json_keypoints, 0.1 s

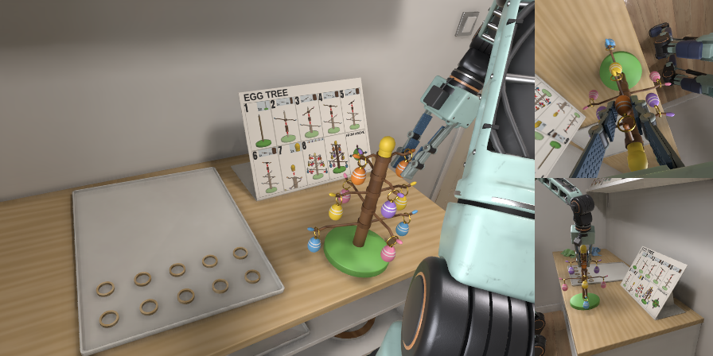R 402 -317 1011, 7 38 -92, -98 19 1, 27. Base. Camera -60 279 1424, 72 -41 -57, -45 -89 7
{"arm": {"points": [393.6, -362.0, 1121.4, 424.6, -321.2, 1010.3, 378.5, -312.3, 1010.7]}, "base": [0.0, 0.0, 0.000]}

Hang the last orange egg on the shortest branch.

{"arm": {"points": [396.2, -351.4, 1114.3, 421.9, -309.5, 1003.4, 386.1, -302.5, 1003.7]}, "base": [-0.1, 0.0, 0.000]}
